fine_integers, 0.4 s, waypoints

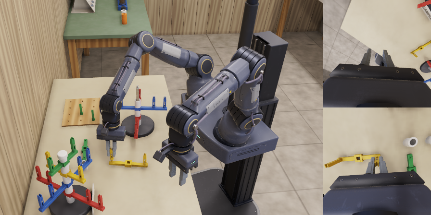R 578 46 61, 9 19 -98, 90 -44 0, 12. L 468 439 271, 0 0 -100, 31 -95 0, 34. Base. Camera 818 1098 1071, -32 -74 -59, -92 38 3
57826,4628,6088,-25649,-15924,-2714,1166,46763,43866,27121,31006,4970,6,3393,0,0,0

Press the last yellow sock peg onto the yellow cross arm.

57893,4761,4341,-25555,-16063,-2693,0,46748,43856,27133,31010,4971,7,3393,-1,-3,-2
